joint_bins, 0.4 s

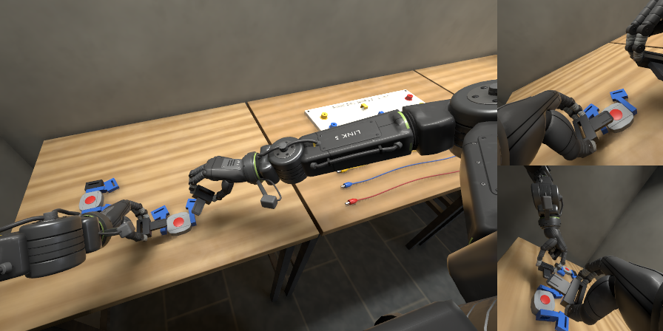R joints 94 50 -118 119 -14 -3 103, 449 -25 915, 11 50 -86, 44 75 49, 36, tips 13 16 104, 20 64 105, 6 64 105, -8 36 47, -18 35 43. L joints 92 57 -117 133 30 -54 106, 436 123 866, 0 -31 -95, -100 -1 0, 36, tips 13 -14 104, 20 -63 105, 6 -63 105, -8 -36 47, -18 -35 43. Torso joints 679. Base. Camera 123 -28 1348, 64 -19 -74, -29 -96 0

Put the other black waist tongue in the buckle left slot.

128 131 129 130 127 129 127 66 128 128 128 128 128 128 128 128 128 128 128 128 128 128 128 128 127 129 130 127 124 130 66 128 128 128 128 128 128 128 128 128 128 128 128 128 128 128 128 125 126 128
